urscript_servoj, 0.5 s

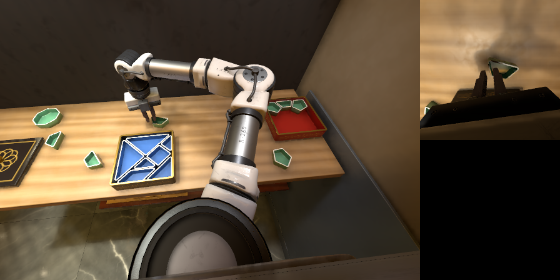R joints 29 97 -93 97 -84 87 55, 739 177 45, 0 0 -100, 21 -98 0, 15. Torso joints 606. Base. Head -6 54. Camera 243 -8 547, 59 -6 -81, -10 -99 0
servoj([0.5079, 1.6844, -1.6153, 1.6939, -1.4607, 1.5097, 0.9652])
rq_move(219)
set_torso([0.606])
set_base([0.000, 0.000, 0.0000])
set_head([-0.1040, 0.9419])

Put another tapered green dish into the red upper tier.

servoj([0.5049, 1.6592, -1.6463, 1.6941, -1.4906, 1.4818, 0.9670])
